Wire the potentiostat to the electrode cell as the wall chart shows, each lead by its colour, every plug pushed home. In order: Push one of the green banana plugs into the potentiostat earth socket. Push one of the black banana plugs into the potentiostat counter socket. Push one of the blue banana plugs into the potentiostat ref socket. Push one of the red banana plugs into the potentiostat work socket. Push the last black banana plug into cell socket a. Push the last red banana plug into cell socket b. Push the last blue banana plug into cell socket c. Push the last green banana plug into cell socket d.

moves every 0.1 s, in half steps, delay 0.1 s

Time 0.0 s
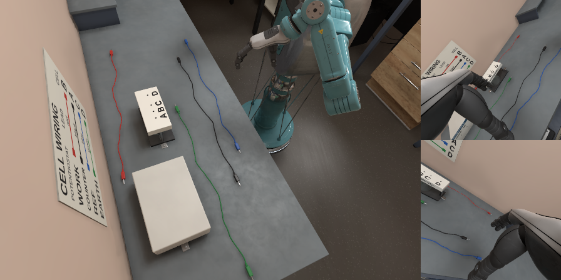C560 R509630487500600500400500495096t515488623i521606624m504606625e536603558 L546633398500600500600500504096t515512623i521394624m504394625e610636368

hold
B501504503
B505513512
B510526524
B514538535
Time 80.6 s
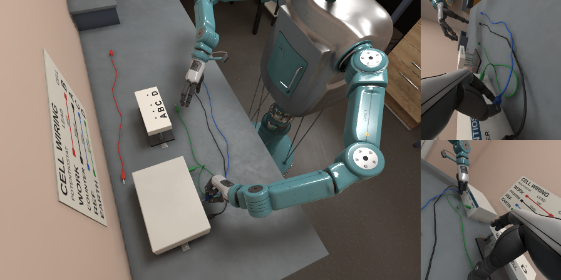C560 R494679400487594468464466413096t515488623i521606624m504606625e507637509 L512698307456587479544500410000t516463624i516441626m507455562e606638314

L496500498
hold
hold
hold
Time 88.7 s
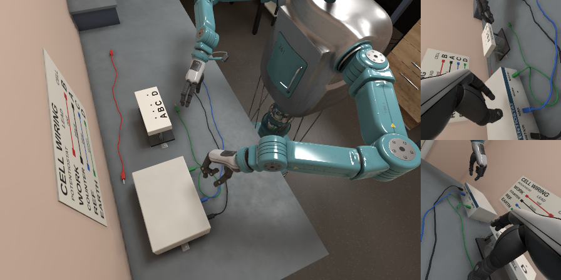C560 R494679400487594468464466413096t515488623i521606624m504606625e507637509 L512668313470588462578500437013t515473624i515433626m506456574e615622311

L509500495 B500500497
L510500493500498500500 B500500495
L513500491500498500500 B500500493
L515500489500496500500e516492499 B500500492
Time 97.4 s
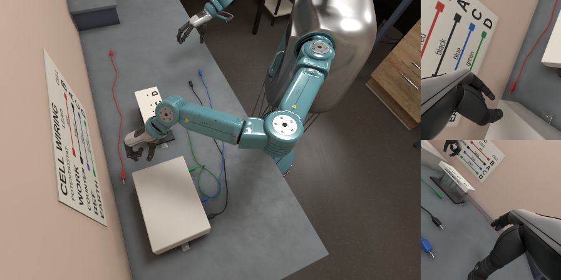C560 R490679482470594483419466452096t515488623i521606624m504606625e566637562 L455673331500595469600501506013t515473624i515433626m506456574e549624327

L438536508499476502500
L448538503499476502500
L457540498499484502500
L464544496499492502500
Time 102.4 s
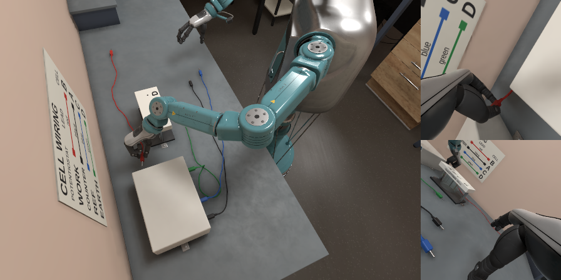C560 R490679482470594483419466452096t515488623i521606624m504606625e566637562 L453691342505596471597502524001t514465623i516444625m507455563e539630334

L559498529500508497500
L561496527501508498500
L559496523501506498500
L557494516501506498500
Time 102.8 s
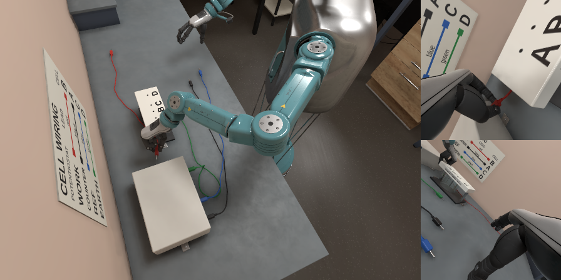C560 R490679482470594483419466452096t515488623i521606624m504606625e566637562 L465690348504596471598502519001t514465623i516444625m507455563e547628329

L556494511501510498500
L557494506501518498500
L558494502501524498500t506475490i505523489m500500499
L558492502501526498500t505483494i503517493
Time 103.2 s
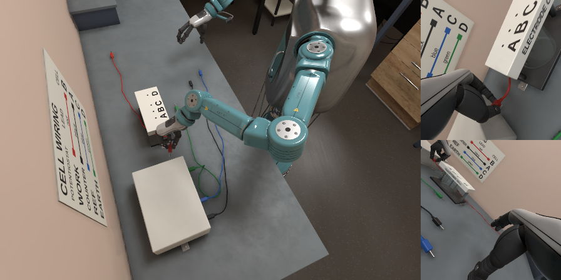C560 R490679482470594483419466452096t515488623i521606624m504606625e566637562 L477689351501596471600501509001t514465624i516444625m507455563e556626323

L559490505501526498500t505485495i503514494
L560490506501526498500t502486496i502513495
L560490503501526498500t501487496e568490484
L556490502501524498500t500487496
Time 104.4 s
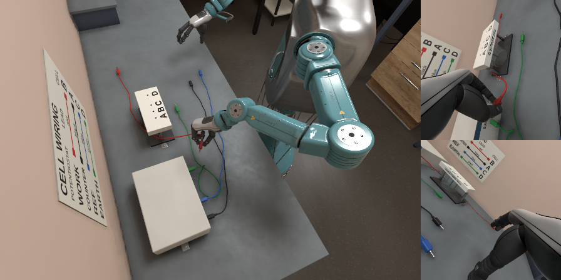C560 R490679483470594483419466452096t515488623i521606624m504606625e566637562 L503684352491596474595501470002t518466624i516444625m507455562e589619317

hold
hold
hold
Lt499487495
L497502503500502500500 B500500502
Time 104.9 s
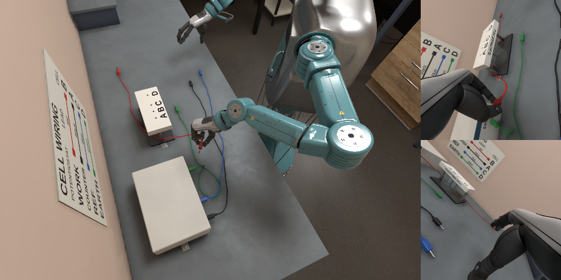C560 R490679482470594483419466452096t515488623i521606624m504606625e566637562 L503684352491596474595500470002t517466624i516444625m507455563e588620317

L496502507 B500500504
L494500508500502500500 B500500505
L491498511500504500500 B500500506
L488500514 B500500508
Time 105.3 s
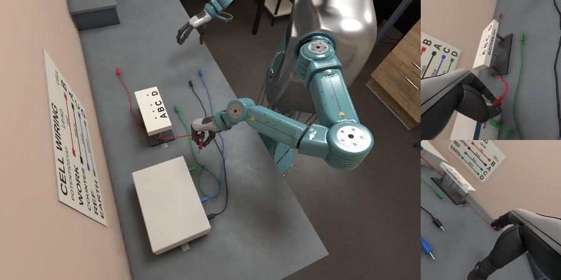C560 R490679481471594482420466451096t515488623i521606624m504606625e565637562 L503684352491596473595500470002t516466624i516444625m507455563e588620316

L488500516500504500500 B500500509
L487500518500504500500 B500500510
L484500521500506500500 B500500512
L481500521500506500500 B500500513
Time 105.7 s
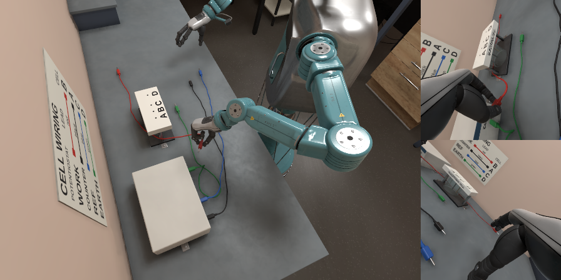C560 R489679477471594482421466449096t515488623i521606624m504606625e562637560 L503684352491596473595500470002t516466624i516444625m507455563e588621316

L481500523500506500500 B500500514
L480500525500506500500 B500500515
L478500526500506500500 B500500517
L476500530500508500500t499487496i503514494 B500500518
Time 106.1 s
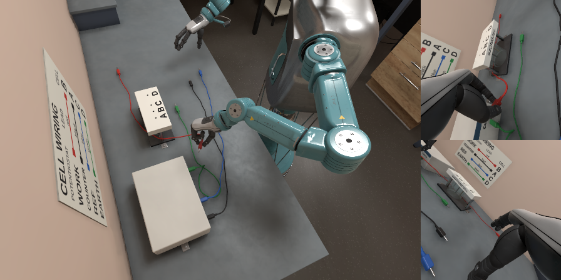C560 R488679472472594481423466446096t515488623i521606624m504606625e557637558 L503684352491596473595500470002t516466624i516444625m507455563e587622315

L476500532500508500500 B500500519
L474500533500508500500 B500500519
L473500533500508500500 B500500520
L471500534500510500500 B500500521
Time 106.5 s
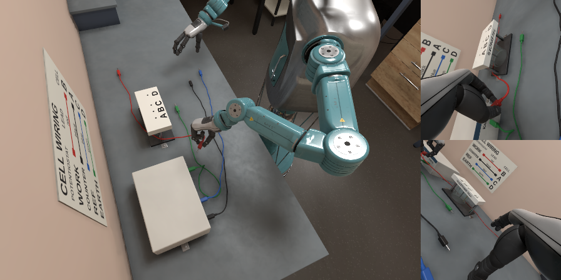C560 R486679464473594479427466441096t515488623i521606624m504606625e551637554 L503684352492596473595500470002t514466624i517444625m507455563e587623314

L471498536501510501500 B500500522
L472500537501510502500 B500500522
L469500538500510500500 B500500523
L470500539500510500500 B500500524
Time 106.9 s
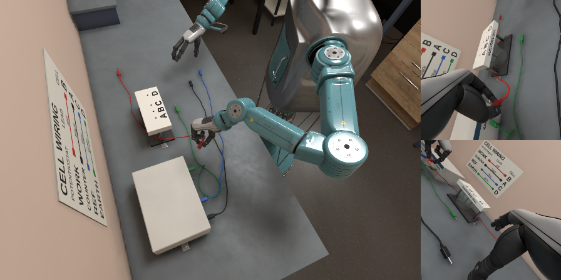C560 R486679455475594477431466436096t515488623i521606624m504606625e544637550 L503684352491596474595500469002t514466624i518444625m507455563e587625313

L468498540500510500500t502486496i501513495 B500500524
L468500541500510500500 B500500524
L467500540500510500500 B500500524
L468500541500510500500 B500500525
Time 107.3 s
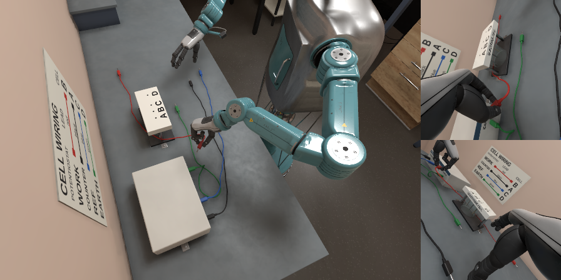C560 R485679446476594475436466431096t515488623i521606624m504606625e536637544 L503684352492596474595500470002t514466624i516444625m507455563e587627313

L467500541500510500500 B500500525
L467500542501510502500 B500500524
L466500541501510502500 B500500524
L468500541500510500500e455500514 B500500524
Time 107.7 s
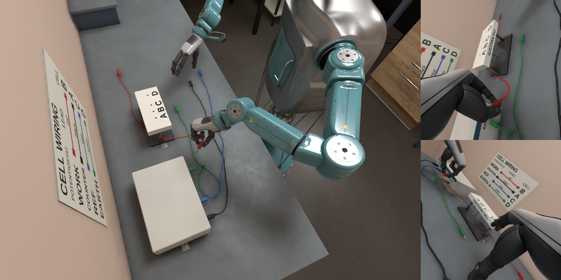C560 R486679436478594474441466427096t515488623i521606624m504606625e529637538 L503684352491596474595500470002t514466624i516444625m507455563e587629313

L469498540500510500500t503486496 B500500524
L470498541500510500500 B500500524
L469500540500510500500 B500500524
L470500539500510500500 B500500523
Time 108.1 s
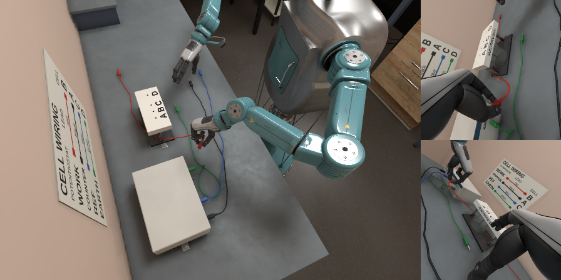C560 R487679426480594472447466423096t515488623i521606624m504606625e523637531 L503684352492596474595500470002t515466624i516444625m507455563e588629314

L470500536501510502500 B500500522
L471500534501510502500 B500500521
L474500535500510500500 B500500521
L475500534500508500500 B500500520
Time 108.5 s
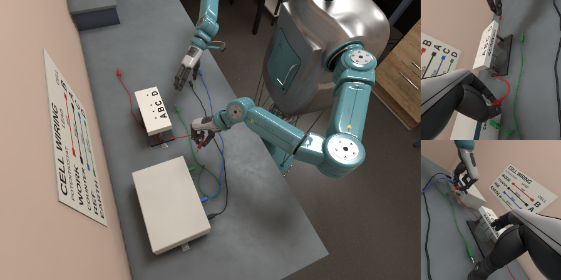C560 R489679418482594471452466419096t515488623i521606624m504606625e517637525 L503684352491596474595501469002t515466624i516444625m507455563e589630315

L474500532500508500500 B500500519
L475500530500508500500 B500500518
L478500529500508500500 B500500517
L479500526500506500500e474496511 B500500516
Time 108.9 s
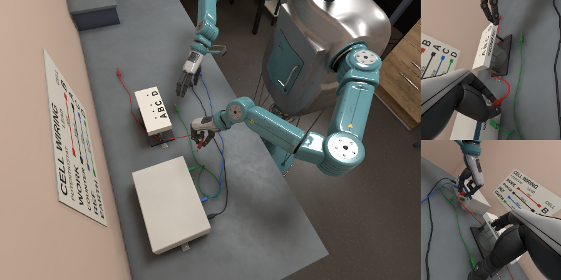C560 R490679410484594470457466417096t515488623i521606624m504606625e513637519 L503684352491596474595500469002t515466624i516444625m507455563e590631316

L481500525500506500500 B500500515
L482498522500506500500 B500500514
L483500520500504500500 B500500512
L485500519501504502500 B500500511
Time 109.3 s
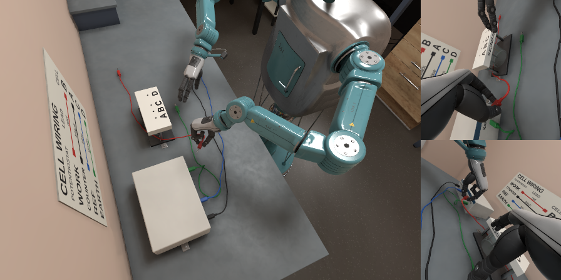C560 R492679405485594469461466415096t515488623i521606624m504606625e509637514 L503684352492596474595500469002t515466624i516444625m507455563e591631317

L488500518500504500500 B500500510
L489500513500504500500 B500500509
L490500511 B500500507
L492500510500502500500 B500500506
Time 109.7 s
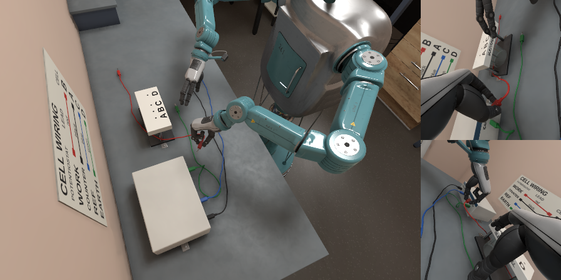C560 R493679401486594469463466414096t515488623i521606624m504606625e507637510 L503684352491596474595500470002t515466624i516444625m507455563e591631318

L494500508500502500500 B500500504
B500500503
L499500502
hold
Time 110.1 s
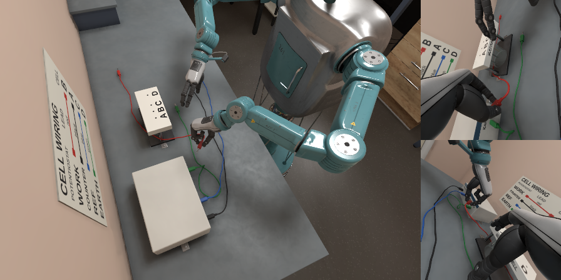C560 R494679400487594468464466413096t515488623i521606624m504606625e507637509 L503684352491596474595500470002t515466624i516444625m507455563e591631319

hold
Lt503486495
hold
hold
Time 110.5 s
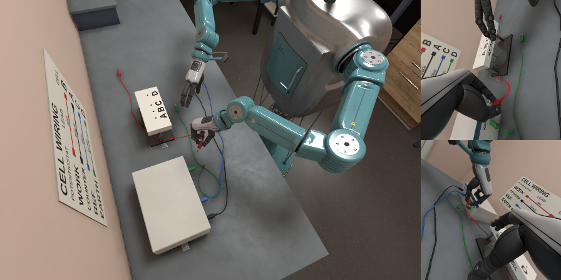C560 R494679400487594468464466413096t515488623i521606624m504606625e507637509 L503684353491596474595500470002t515466624i516444625m507455563e591631319

hold
E497500
E479501
E448503
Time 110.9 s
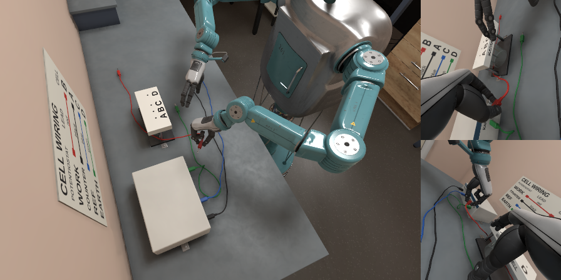C560 R494679400487594468464466413096t515488623i521606624m504606625e507637509 L503684353491596474595500470002t516466624i516444625m507455563e591631319

E415505
E393507
E388507
E404506
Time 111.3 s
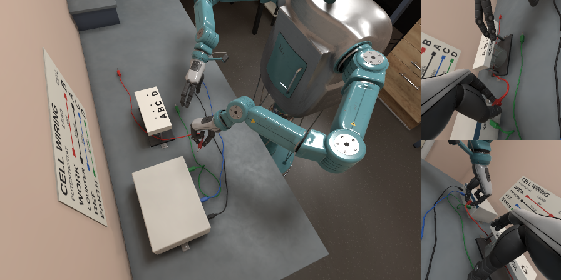C560 R494679400487594468464466413096t515488623i521606624m504606625e507637509 L503684352491596474595500470002t516466624i516444625m507455563e591631319

E436504
hold
hold
hold
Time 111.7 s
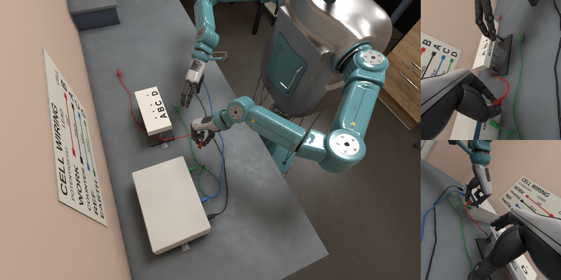C560 R494679400487594468464466413096t515488623i521606624m504606625e507637509 L503684352491596474595500470002t516466624i516444625m507455563e591631319

hold
hold
hold
L507500495500506500500
L512500489500512500500
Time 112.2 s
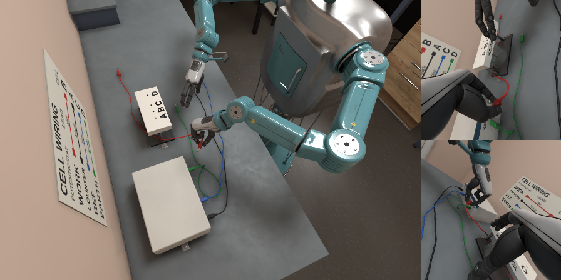C560 R494679400487594468464466413096t515488623i521606624m504606625e507637509 L503684352491596474595500469002t516466624i516444625m507455563e591631319

L517502483500520500500
L520502482500524500500
L521502478500526500500
L522502474500526500500
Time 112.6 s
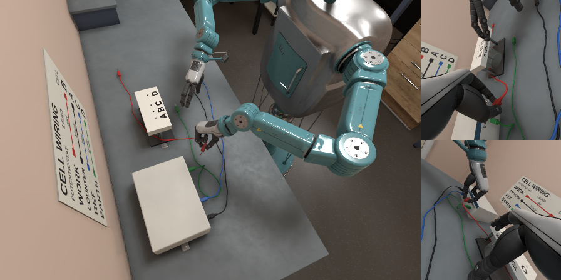C560 R494679400487594468464466413096t515488623i521606624m504606625e507637509 L507684349487596475590500456002t517466624i516444625m507455563e596631316

L519504471501526498500
L515506469501528498500
L513506469500528500500t500487496
L513506469500526500500
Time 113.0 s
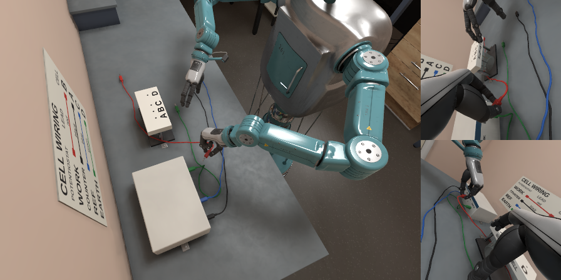C560 R494679400487594468464466413096t515488623i521606624m504606625e507637509 L510685343483596478579500439002t517466624i516444625m507455563e603630314

L510506469500526500500
L507506467500528500500
L506508464500528500500
L503512461500526500500t501485495i503515494
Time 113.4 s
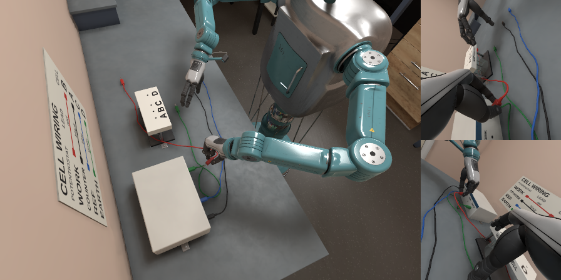C560 R494679400487594468464466413096t515488623i521606624m504606625e507637509 L512687336479596482566500425002t516466624i516444625m507455563e605632313

L502520457500524500500t500486496i502514495
L501528452498522499500t500485495i502515494
L500534453497520500500t501487495i502514494
L497536459499520502500
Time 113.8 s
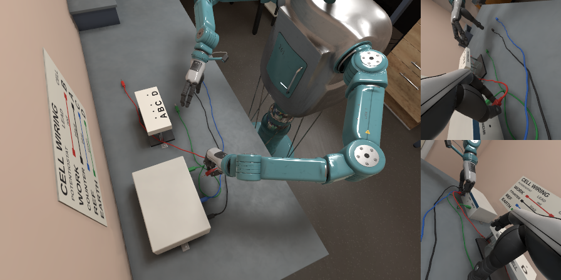C560 R494679400487594468464466413096t515488623i521606624m504606625e507637509 L513691327477596486552500415002t516466624i516443625m507455563e604635314

L496532471500518500500
L490526484498516499500e470508511
L485516493497512500500
L481510498499510502500
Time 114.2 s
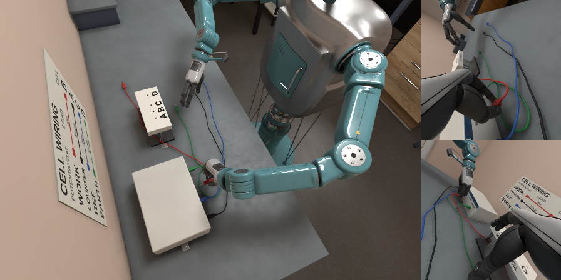C560 R494679400487594469464466413096t515488623i521606624m504606625e506637509 L511698322475596489541500409002t516466624i517444625m507455563e599639316

L487504500
L496502499
hold
hold
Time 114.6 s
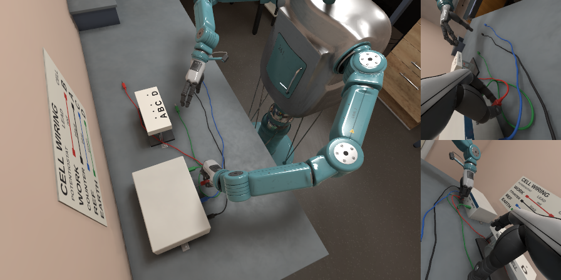C560 R494679400487594468464466413096t515488623i521606624m504606625e506637509 L509698322474596490538500408002t516466624i517444625m507455563e595639318

L497500500
L494500501501500498500
L493500502
L493500502500498497500
L494500501
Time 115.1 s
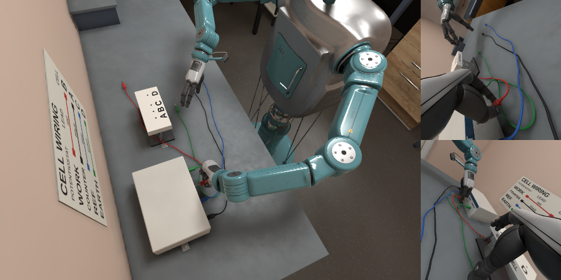C560 R494679400487594468464466413096t515488623i521606624m504606625e506637509 L508698322475596490538501408002t516467624i517444625m507455563e594639319

L494498501501498498500
hold
L497498500500500500500
hold
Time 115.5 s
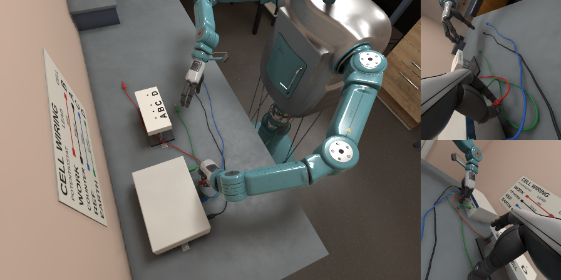C560 R494679400487594468464466413096t515488623i521606624m504606625e506637509 L507698322476597490539500408002t516467624i517444625m507455563e592639319

hold
L498500499
L497500497
L497500497
L497500497
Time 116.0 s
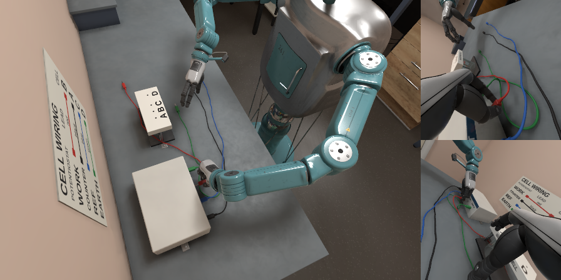C560 R494679400487594468464466413096t515488623i521606624m504606625e506637509 L507698322476597490539500408002t516467624i517444625m507455563e592639320

hold
L498500499
hold
hold
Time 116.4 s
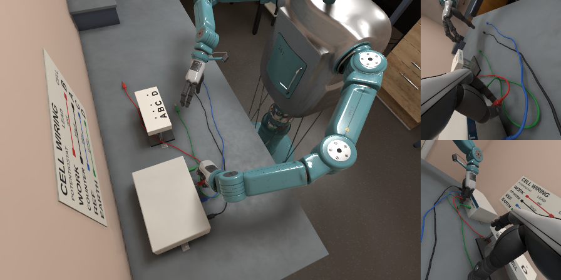C560 R494679400487594468464466413096t515488623i521606624m504606625e506637509 L506698321476597490539500408002t516467624i517444625m507455563e591639320

L498500499
hold
L496500499
hold
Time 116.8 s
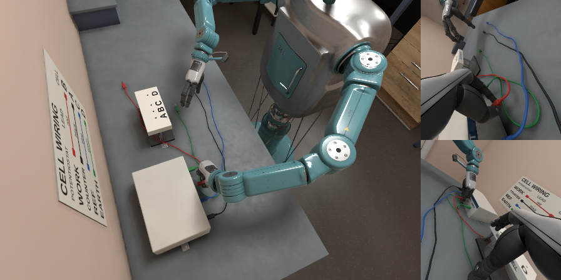C560 R494679400487594468464466413096t515488623i521606624m504606625e506637509 L506698321476597490539500408002t516466624i517444625m507455563e591639320

L496500499
hold
hold
hold
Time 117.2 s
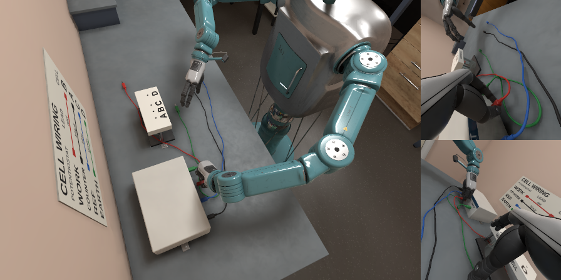C560 R494679400487594468464466413096t515488623i521606624m504606625e506637509 L505698321476597490539500408002t516467624i517444625m507455563e590639321

L497500497
L493500496
L490500497t502484495i501514494
L488500495t502481493i502517492
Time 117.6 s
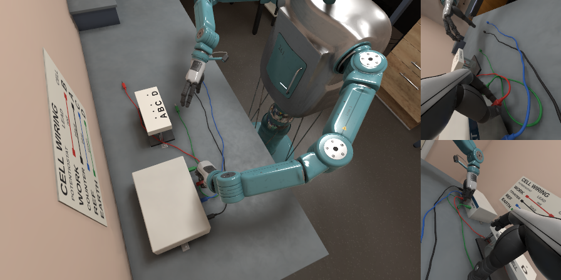C560 R494679400487594468464466413096t515488623i521606624m504606625e506637509 L505698321476597490539500408002t516467624i517444625m507455563e589640321

L488500493t503477492i504520491
L489500494t503474490i505523489
L489500494t503472488i505526487
L489500494t503469485i506529484
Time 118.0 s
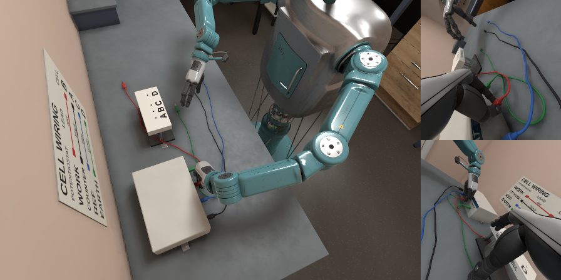C560 R494679400487594468464466413096t515488623i521606624m504606625e506637509 L503698320476597490539500408001t516466624i516444624m507455563e587640323

L488502493
L488502493t503470486
Lt502470486
L489502494
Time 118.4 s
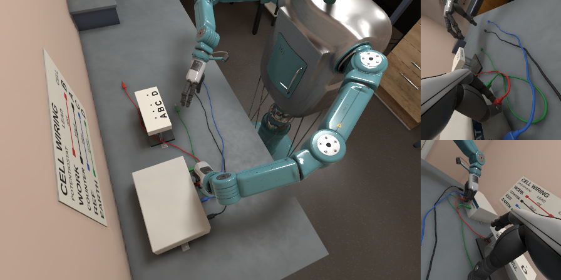C560 R494679400486594468464466413096t515488623i521606624m504606625e506637509 L502698320476597490539500408001t517465623i517444625m507455563e585640324

L489502494
hold
hold
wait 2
L495502496
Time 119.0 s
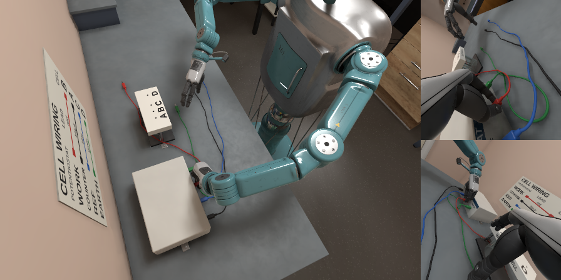C560 R494679400486594468464466413096t515488623i521606624m504606625e506637509 L502698320477597490539500408001t517465624i517444624m507455563e584640324

L498502499
L501502498
L503502500
L504502501
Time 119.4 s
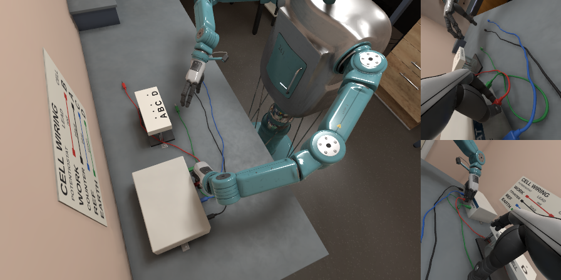C560 R494679400487594468464466413096t515488623i521606624m504606625e506637509 L502698320476597490539500408001t516465623i517444625m507455563e585640324

hold
Lt502476490i504524488m500500499
hold
Lt503473488i505527486
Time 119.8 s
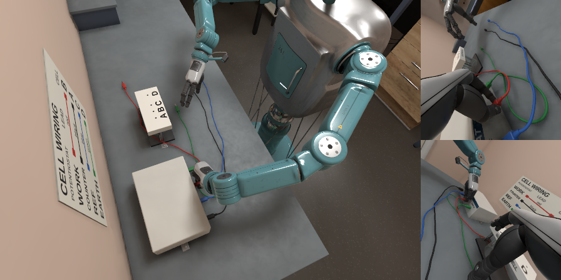C560 R494679400487594468464466413096t515488623i521606624m504606625e506637509 L502698320476597490539500408001t515465623i517444625m507455562e586640323

L503502503t503470486i505530483
hold
Lt504470486m500500501
hold
L498502499
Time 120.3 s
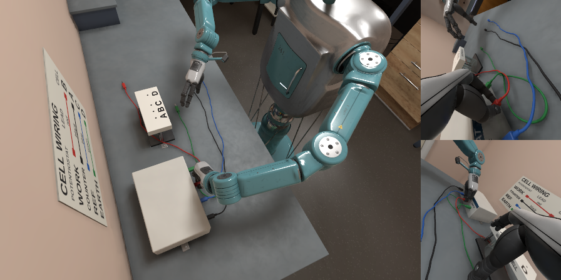C560 R494679400487594468464466413096t515488623i521606624m504606625e506637509 L502698320476596490540500408001t515465623i516444625m507455562e586640323

L497502497
L497502497
hold
hold
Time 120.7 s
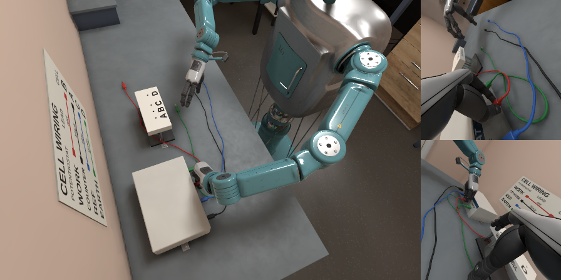C560 R494679400487594468464466413096t515488623i521606624m504606625e506637509 L502698320476597490539500408001t516465623i517444625m507455563e585640324

Lt502477491i504523489
Lt501492497i501508497
Lt500501500i500499500
Lt500501500i500499500
Lt500502500i500499500
Lt500502500i500499500
Lt500505500i500495500m500501502
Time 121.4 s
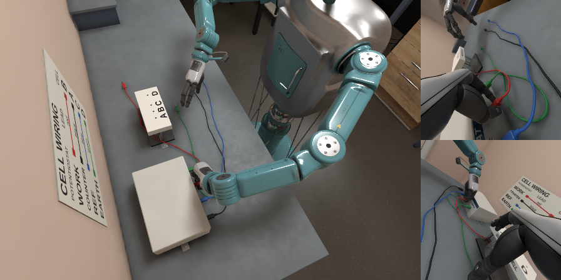C560 R494679400487594468464466413096t515488623i521606624m504606625e506637509 L502698320476597490539500408004t516467624i516441625m507455563e585640324

Li499493500m500499504
Lm500500505
hold
Lt499501501m500503505
